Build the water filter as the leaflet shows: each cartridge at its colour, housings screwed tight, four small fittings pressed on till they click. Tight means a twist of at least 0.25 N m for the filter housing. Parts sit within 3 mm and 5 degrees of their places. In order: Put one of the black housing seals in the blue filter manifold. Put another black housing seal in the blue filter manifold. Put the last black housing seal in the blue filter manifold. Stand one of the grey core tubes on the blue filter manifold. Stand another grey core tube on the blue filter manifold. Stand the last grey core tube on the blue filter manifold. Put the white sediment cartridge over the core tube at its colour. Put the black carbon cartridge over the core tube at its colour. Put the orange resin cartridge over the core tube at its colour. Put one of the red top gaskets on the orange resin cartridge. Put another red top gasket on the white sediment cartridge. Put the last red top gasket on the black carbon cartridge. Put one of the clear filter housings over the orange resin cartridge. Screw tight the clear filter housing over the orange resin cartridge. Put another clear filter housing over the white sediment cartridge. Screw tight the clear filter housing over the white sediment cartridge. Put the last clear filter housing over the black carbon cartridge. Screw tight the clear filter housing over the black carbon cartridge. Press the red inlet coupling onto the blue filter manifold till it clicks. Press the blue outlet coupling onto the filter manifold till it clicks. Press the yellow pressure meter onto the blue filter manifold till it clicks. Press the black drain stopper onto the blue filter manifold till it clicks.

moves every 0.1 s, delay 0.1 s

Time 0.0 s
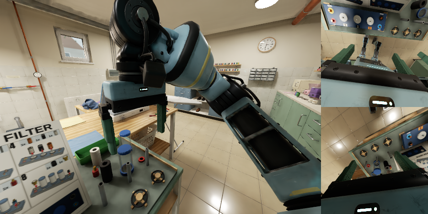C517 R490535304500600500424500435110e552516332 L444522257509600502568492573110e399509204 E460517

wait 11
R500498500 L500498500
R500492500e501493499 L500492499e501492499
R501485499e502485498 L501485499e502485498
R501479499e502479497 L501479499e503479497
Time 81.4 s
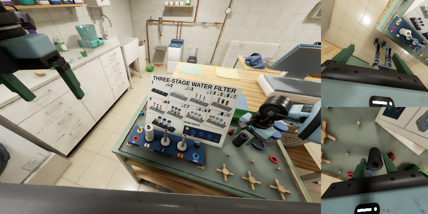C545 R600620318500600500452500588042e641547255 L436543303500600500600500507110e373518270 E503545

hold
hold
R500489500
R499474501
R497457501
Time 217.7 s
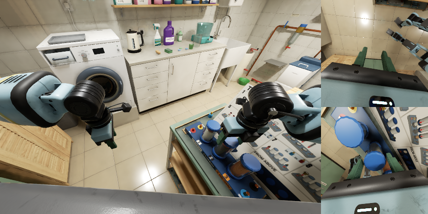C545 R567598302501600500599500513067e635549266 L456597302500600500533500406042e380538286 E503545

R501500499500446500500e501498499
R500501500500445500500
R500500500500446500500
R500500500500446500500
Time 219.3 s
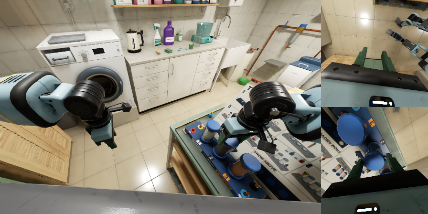C545 R568597302500600501402500478067e636549266 L456597302500600500533500406042e380538286 E503545

R500501501500456500500
R500500501500468500500
R500500500500483499500e500497501
hold
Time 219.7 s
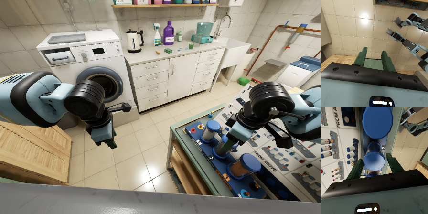C545 R568598302500600500431500427067e635549266 L456597302500600500533500406042e380538286 E503545

hold
R500500500500507500479
R500500500500516500500
R500500500500532500500
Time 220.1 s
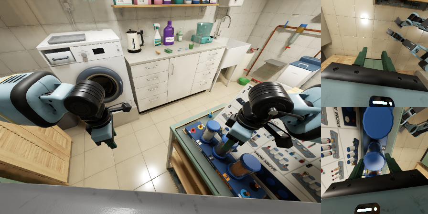C545 R568598302500600500424500435055e635549266 L456597302500600500533500406042e380538286 E503545

R500500500500546500500
R500500500500553500500
R499500500500555500500e501498500
R499500499501555500500
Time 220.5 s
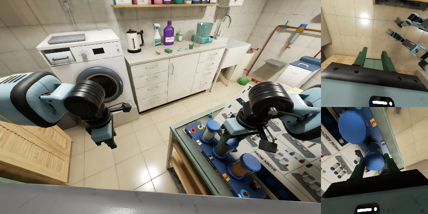C545 R568598302500600500400500493055e635550266 L456597302500600500533500406042e380538286 E503545

R499500499501554500500
R499500499500554500500
R499501499500554500500e500499500
R499501500500554500500
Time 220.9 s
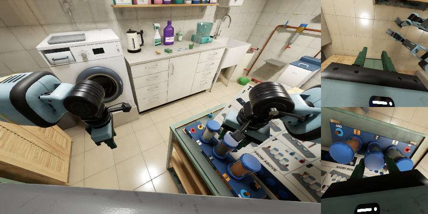C545 R568598302501600500426500567055e635549266 L456597302500600500533500406042e380538286 E503545

R499500500500555500500
R499500500500555500500
R499501500500554500500e500498500
R499501501501554500500
